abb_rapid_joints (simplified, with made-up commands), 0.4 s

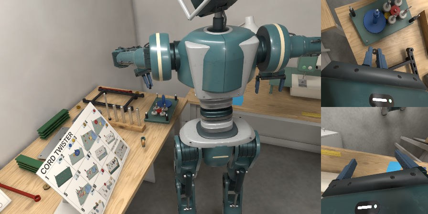R joints 67 88 -93 135 -110 72 -130, 273 -332 149, 0 0 -100, 0 100 0, 110. L joints 69 37 -85 51 102 -92 47, 500 290 108, -37 -26 -89, -57 82 0, 13. Torso joints 484. Base. Camera -903 210 869, 84 2 -55, -3 -100 -7
T_ROB_R: MoveAbsJ [66.8,88.0,-93.4,135.1,-110.2,72.0,-129.6], v10, fine, tool0;
T_ROB_R: g_MoveTo 110.0;
T_ROB_L: MoveAbsJ [69.3,36.5,-84.8,50.8,101.8,-92.3,46.7], v10, fine, tool0;
T_ROB_L: g_MoveTo 12.8;
Set_torso [484.2];
Set_base [0.0,0.0,0.0];

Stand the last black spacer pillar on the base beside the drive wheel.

T_ROB_L: MoveAbsJ [67.5,34.7,-84.1,52.8,101.7,-90.4,50.9], v100, fine, tool0;
T_ROB_L: g_MoveTo 10.2;
Set_base [-0.2,0.1,0.0];
